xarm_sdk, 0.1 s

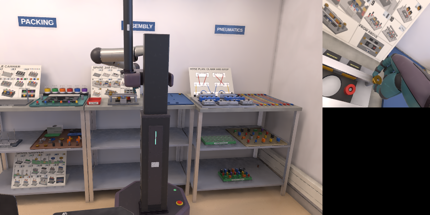R 492 101 83, 0 1 -100, 99 -14 0, 5, tips 4 34 122, 19 61 124, 6 45 63, -10 43 56, -22 42 51. Base. Camera -1489 189 472, 96 -15 -25, -15 -99 3
arm.set_servo_cartesian([491.5, 100.9, 82.6, -179.8, -0.6, 82.2])
arm.set_gripper_position(40)
arm.move_thumb(4.2, 33.8, 122.4)
arm.move_index(18.9, 61.2, 123.6)
arm.move_middle(6.4, 45.4, 62.5)
arm.move_ring(-10.4, 43.3, 55.6)
arm.move_little(-22.1, 42.1, 51.0)
base.move(0.0, 0.0, 0.0)

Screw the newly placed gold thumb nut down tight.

arm.set_servo_cartesian([492.2, 93.7, 84.0, -179.8, 0.0, 78.7])
arm.set_gripper_position(0)
arm.move_thumb(19.4, 69.2, 105.1)
arm.move_index(21.2, 32.9, 109.1)
arm.move_middle(6.5, 45.4, 62.4)
arm.move_ring(-10.2, 42.8, 55.5)
arm.move_little(-21.7, 42.1, 51.2)
